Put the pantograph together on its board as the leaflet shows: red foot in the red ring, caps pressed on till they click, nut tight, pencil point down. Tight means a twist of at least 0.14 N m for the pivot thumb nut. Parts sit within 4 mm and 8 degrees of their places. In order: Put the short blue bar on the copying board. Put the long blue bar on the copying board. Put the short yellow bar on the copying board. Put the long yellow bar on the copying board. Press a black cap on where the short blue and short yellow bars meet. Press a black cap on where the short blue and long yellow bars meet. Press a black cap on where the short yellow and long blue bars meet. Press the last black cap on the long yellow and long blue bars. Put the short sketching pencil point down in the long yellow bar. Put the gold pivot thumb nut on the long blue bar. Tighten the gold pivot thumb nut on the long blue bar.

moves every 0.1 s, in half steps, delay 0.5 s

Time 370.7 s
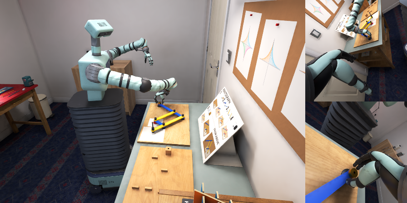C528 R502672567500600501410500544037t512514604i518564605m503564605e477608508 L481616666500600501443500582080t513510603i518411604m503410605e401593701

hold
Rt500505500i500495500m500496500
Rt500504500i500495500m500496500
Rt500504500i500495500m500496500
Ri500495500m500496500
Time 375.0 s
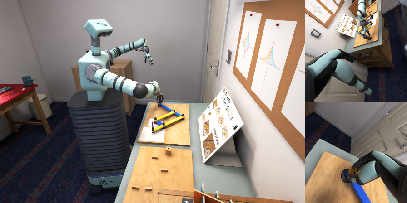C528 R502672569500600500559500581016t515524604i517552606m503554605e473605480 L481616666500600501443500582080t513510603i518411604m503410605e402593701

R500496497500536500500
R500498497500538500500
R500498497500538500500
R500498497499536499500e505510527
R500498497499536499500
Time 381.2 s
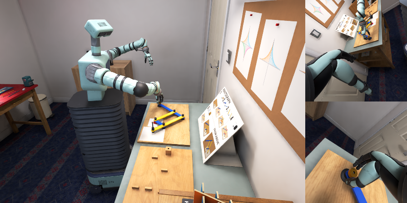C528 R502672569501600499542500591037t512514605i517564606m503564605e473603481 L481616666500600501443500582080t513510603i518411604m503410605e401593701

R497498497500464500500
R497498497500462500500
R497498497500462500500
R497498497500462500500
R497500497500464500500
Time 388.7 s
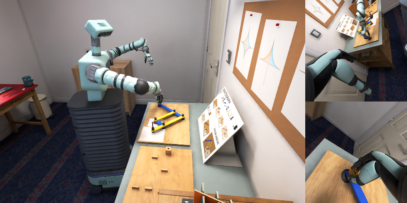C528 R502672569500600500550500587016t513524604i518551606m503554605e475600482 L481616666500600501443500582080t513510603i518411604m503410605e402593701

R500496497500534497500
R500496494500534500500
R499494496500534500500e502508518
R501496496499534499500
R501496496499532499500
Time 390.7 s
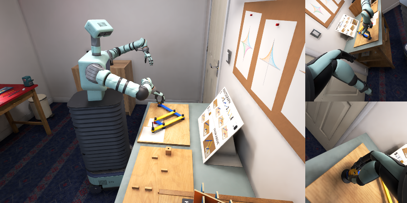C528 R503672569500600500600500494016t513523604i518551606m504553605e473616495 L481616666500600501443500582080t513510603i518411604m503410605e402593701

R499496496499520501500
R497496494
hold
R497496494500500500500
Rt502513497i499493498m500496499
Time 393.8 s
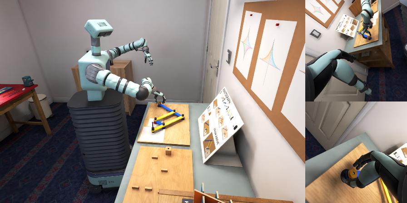C528 R503672569500600500600500500037t512514604i518564605m504564605e473616495 L481616666500600501443500582080t513510603i518411604m503410605e401593701

R497496497501464499500
R497496500503464500500e503478483
R499496499501464501500
R497496497500464500500
R497496497500464500500
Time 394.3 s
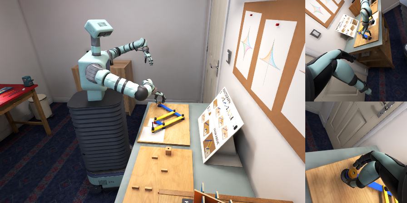C528 R503672569500600499594500535037t512514604i518564605m504564605e473612488 L481616666500600501443500582080t513510603i518411604m503410605e401593701

R499498499500462500500
R499498496501462501500
R499496496501464501500
R499498496500464500500
R497498497500462500500
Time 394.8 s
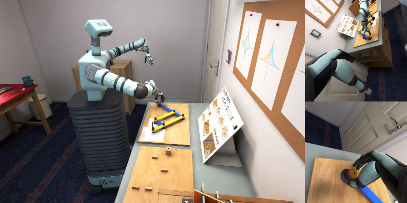C528 R502672569501600500576500565037t512514604i518564605m504564605e473607483 L481616666500600501443500582080t513510603i518411604m503410605e401593701

R496496499500462500500
R497496500500464500500
R499496499500464500500
R499496496500464500500
R496496496500462500500
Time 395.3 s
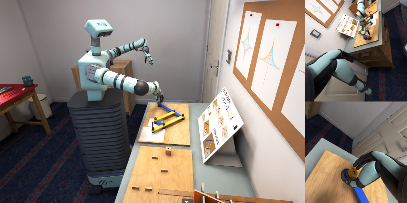C528 R502672569501600500548500588037t512514604i518564605m504564605e474601481 L481616666500600501443500582080t513510603i518411604m503410605e401593701

R497496497500462500500
R497498497500462500500
R497498497500462500500
R497498497500462500500
R499498496500464500500
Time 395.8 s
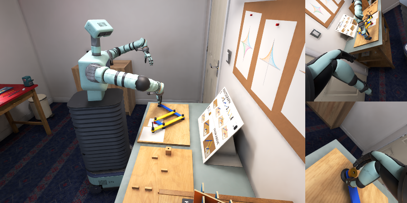C528 R502672568501600500515500599037t512514604i518564605m504564605e476595484 L481616666500600501443500582080t513510603i518411604m503410605e401593701

R499498499500464500500
R497498497500464500500
R497498497500464500500
R499498499500462500500
R499498499500464500500
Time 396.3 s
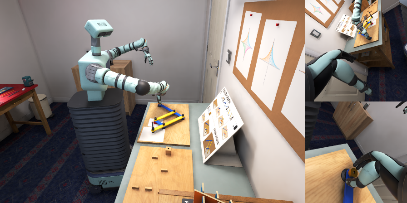C528 R502672568500600500479500598037t512514604i518564605m504564605e475602486 L481616666500600501443500582080t513510603i518411604m503410605e401593701

R497496497500464500500
R497496497499464499500
R499496499499464499500
R500496497500464500500
R500496497500464500500
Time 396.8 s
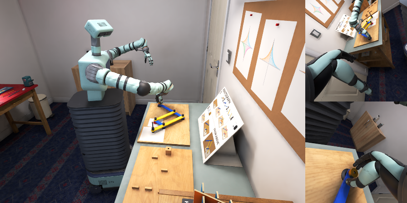C528 R502672568500600501446499584037t512514604i518564605m504564605e476607492 L481616666500600501443500582080t513510603i518411604m503410605e401593701

R499496499499462499500
R499498499499466499500
R497498497500480500500
hold
hold
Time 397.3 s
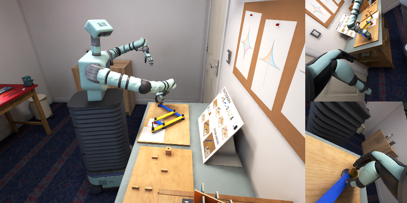C528 R502672567500600501420499560037t512514604i518564605m504564605e477608502 L481616666500600501443500582080t513510603i518411604m503410605e401593701

Rt500502500i500497500m500497500
Rt500505500i500495500m500495500
Ri500495500
Rt500504500i500495500m500495500
Rt500504500i500495500m500495500
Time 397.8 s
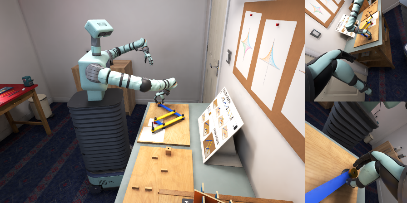C528 R502672567500600501410499543037t512514604i518564605m504564605e477608509 L481616666500600501443500582080t513510603i518411604m503410605e401593701

Ri500495500m500495500
Rt500503500i500495500m500495500
Rt500504500m499500500
Ri500500499
Ri500496499m500497499
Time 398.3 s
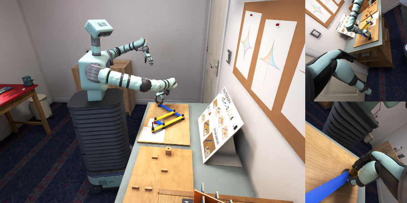C528 R502672567500600501410500543026t513519604i518557605m504558605e477608509 L481616666500600501443500582080t513510603i518411604m503410605e401593701

Rt501508498i500492498m501494498
Rt501514495i499488496m501492497
Rt501515495
Ri499489496m500492497
R499496499t502515496
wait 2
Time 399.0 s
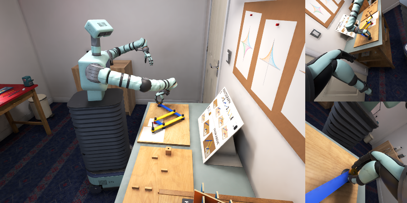C528 R502672567500600501410500543018t513523604i518553605m504555605e477608509 L481616666500600501443500582080t513510603i518411604m503410605e401593701

R499496499500514500500
R499496499500528500500
R499496499500534500500
R499496499500536500500
R499496499500536500500
R499496501501534499500
R499496501501534499500
R500496500501536501500
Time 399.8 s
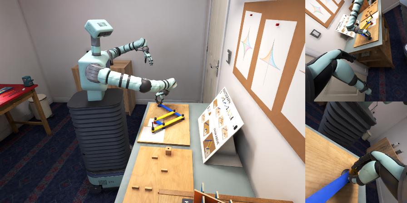C528 R502672567500600500415500552017t512523604i518552605m503554605e477608506 L481616666500600501443500582080t513510603i518411604m503410605e401593701

R500496500501536501500t507516495i499490497m500493498
R500496500500536500500
R499496499500536500500
R499498499501532499500
R499498499501520499500t509517495
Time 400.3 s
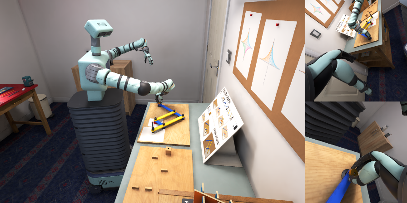C528 R502672568500600500438500579017t509523604i518552605m503554605e476608495 L481616666500600501443500582080t513510603i518411604m503410605e401593701

hold
hold
R501498499500514500500
R500498500500526500500
R500498500500530500500
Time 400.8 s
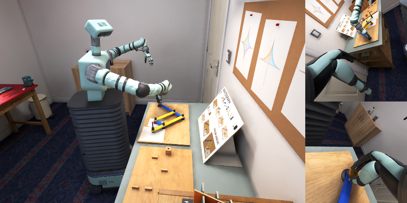C528 R502672568500600500464500593016t511523604i518551605m503553605e475608489 L481616666500600501443500582080t513510603i518411604m503410605e401593701

R503498500500530500500
R503496500500532500500
R503496500501530499500
R503496500501518499500
hold
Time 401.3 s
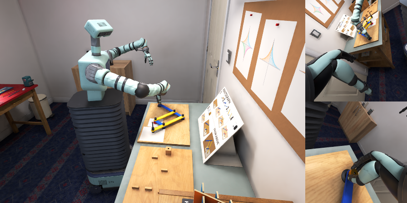C528 R501672568500600500476500597015t513524604i518550605m503553606e474607486 L481616666500600501443500582080t513510603i518411604m503410605e402593701

hold
Rt505520494i499491497m501491496
R501496499500502500500t506529487i499485493m501487494
Rt507531486i498484493
hold
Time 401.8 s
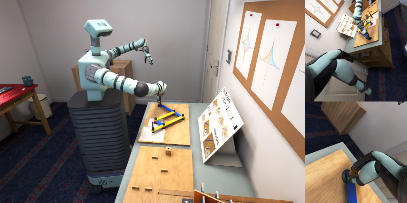C528 R501672569500600500500500600015t512523604i518549605m503554606e474604483 L480616666500600501443500582080t513510603i518411604m503410605e402593701

Ri498485493
hold
Rt500520491i502484493m500483493
Rt498512494i501485493m500489496
R503496491500504500500i501485493
R503498491500516500500t498514492i500484492m501488495
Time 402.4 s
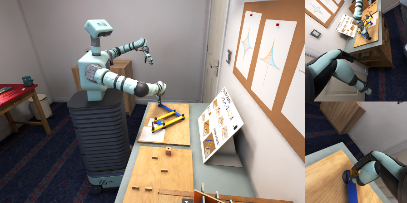C528 R501672569500600500501500600011t514527603i515548604m504553605e474604483 L481616666500600501443500582080t513510603i518411604m503410605e402593701

R503498491499528499500i499483492e506478497
R504498490499532499500
R504498490499530499500t498515492m501486494
R503498489499530499500i499483491
R503500489500526500500t498516491i499483491
